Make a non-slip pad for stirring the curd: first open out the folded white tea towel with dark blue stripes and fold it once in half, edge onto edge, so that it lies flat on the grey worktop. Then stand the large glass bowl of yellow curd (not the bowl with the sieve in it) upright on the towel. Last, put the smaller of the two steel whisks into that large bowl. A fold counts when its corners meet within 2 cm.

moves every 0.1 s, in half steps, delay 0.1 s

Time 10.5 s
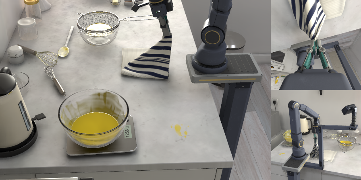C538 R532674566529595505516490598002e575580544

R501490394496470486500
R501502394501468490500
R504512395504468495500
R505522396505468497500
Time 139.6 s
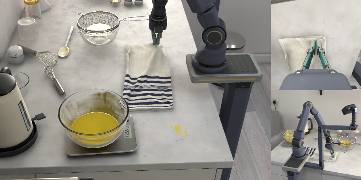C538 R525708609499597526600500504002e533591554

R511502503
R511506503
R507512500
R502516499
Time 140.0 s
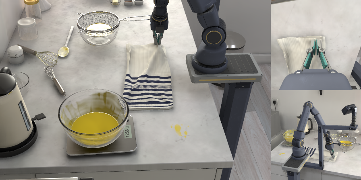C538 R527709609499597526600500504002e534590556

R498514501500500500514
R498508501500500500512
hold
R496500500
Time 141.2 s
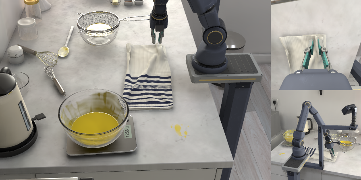C538 R526705608499597526600500504014e535589551

R474452483500500500515
R475458485
R480468491
R488484496
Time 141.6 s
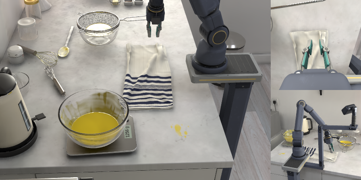C538 R521695604498597526600500505026e538588540

hold
R500500500
hold
R503502501500500500495
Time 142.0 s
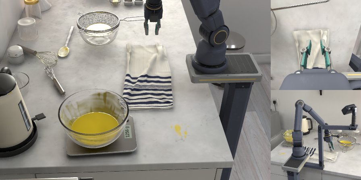C538 R520693604499597526600500504029e539587538

R510518508501498497500
R517534516501494497488
R522546522501492497500
R525550522501490497485
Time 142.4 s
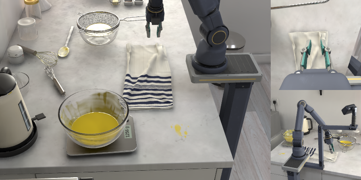C538 R522699606499597526600499507029e536588541

R520544518501492497500
R512536512499494498500
R506530506
R502524503
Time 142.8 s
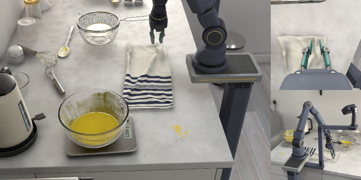C538 R526708610500597526599497513020e533591553

R501522502
R500520500
R500512500
hold
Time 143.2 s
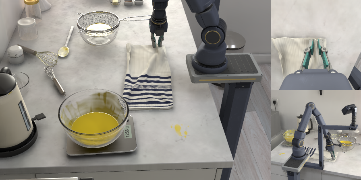C538 R526713610500597526599497513014e532592559

hold
R500500500500500500504
hold
R500500500500500500507
hold
R503502501500500500509
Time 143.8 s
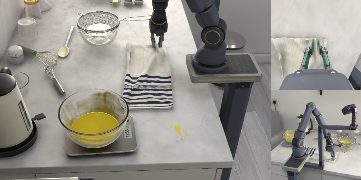C538 R526713610500597526599497513019e532592560

R505502501
R507500500500500500505
R505500501
hold
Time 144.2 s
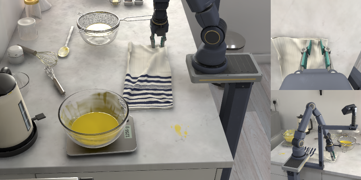C538 R527713610500597526599497513030e532592561

R503500501
R504500500
hold
hold
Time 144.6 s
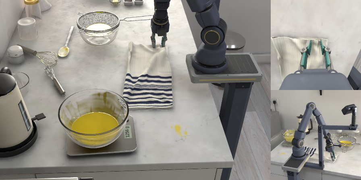C538 R528713610500597526599497513029e533592561

hold
R500498500
R503496501
R504498500
R507500500
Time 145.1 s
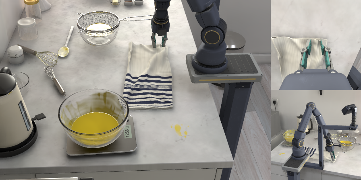C538 R528713610500597526599497513029e533592561

R508500502
R508500505
R507500503
R508500502
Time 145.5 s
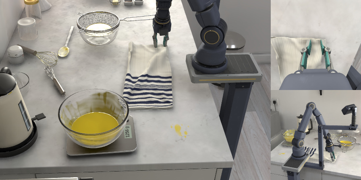C538 R530713611500597526599497513029e535591562

hold
hold
hold
R503500501
R507498503
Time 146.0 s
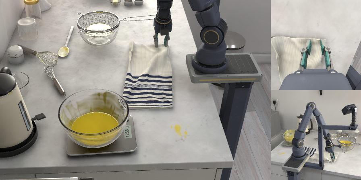C538 R531713611500597526599497513029e535591563

R508498502
R508498502
R505494501
R502488499
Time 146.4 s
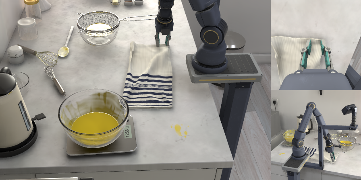C538 R533712611500597526599497513029e537591563

R500474496
R497462495
R486452492
R473450486
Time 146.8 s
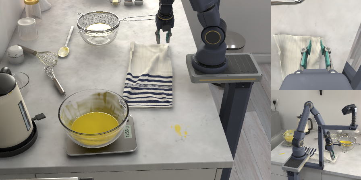C538 R533707611500597526599497513029e538589556

R459452483
R452458482
R457466484
R468476486e493504465
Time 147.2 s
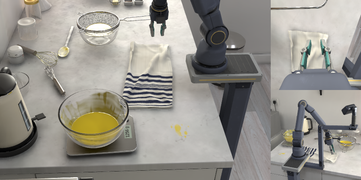C538 R525696607500597526599497513029e539587543

R481488493e494504478
Re499502494
R500500500
hold
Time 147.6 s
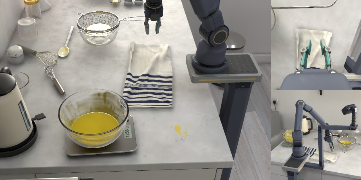C538 R520693605500597526599497513029e538587539

R498500497500498500504
R489496478497492499500
R479492457495482499500
R468488435493474500500
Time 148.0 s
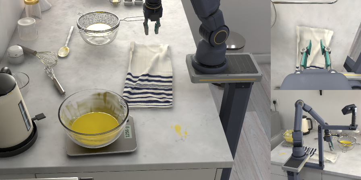C538 R519692602499597524598497517029e539587538

R462484422491468501500
R459482417490466499500
R456482416490466499500
R456482416490464499500
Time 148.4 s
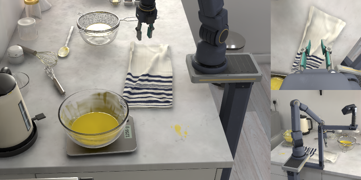C538 R510689585495598518591498541033e549584533

R460482414488464500500
R459482413488464500506e534490521
R457482414488466500504e524492532
R455482415488466500500e508496525
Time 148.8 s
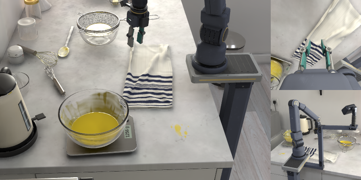C538 R501685566492599508577501564033e557582533

R455484418488466500505e495500503
R454484416488464500500e482504483
R454486416488464500500
R456486416488464500500
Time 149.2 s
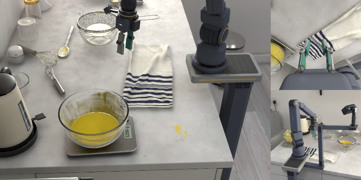C538 R491681548492600499558506582038e556582534

R458486415488466500503
R460484414488466500500
R460484414488464500500
R460482414488464500500
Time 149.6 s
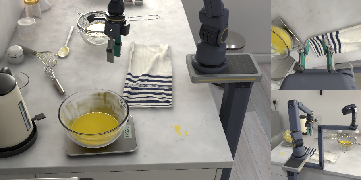C538 R482678529494599489534513593042e551584528

R458480415488466500500
R460482414488466500500
R462490418488466500503
R469510425491472501500e463526466
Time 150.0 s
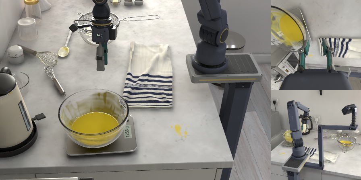C538 R473674510499598480509520598042e544588522

R476530437494480501500e468528466
R488542461496490500500e477522477
R497542483e486514488
R501526495498500501500
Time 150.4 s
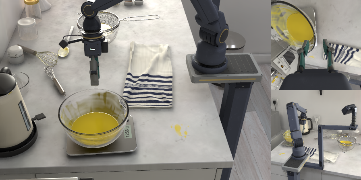C538 R469681499502597476496524597045e537594515

hold
R501500502
hold
hold
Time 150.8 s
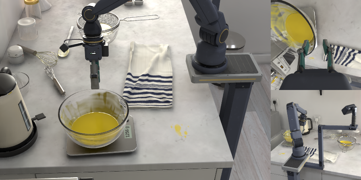C538 R469683498501597476496524597045e536595515

hold
R500518496
R499534491
R499542491
R499542491
